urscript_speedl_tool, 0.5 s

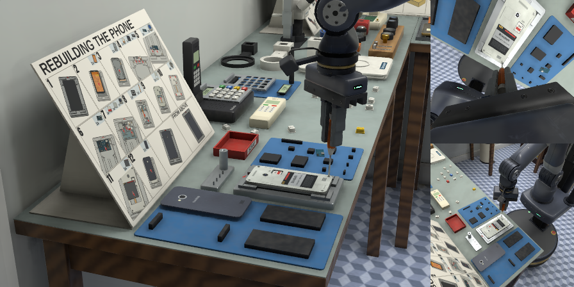R 195 440 1051, 0 100 0, -49 0 87, 13. Base. Camera 537, -1 39 92, 100 2 0

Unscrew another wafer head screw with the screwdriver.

speedl(in_tool([0.000, 0.003, 0.000, 0.00, -0.01, -2.10]), a=5)
rq_move(255)
set_base([0.000, 0.000, 0.000])
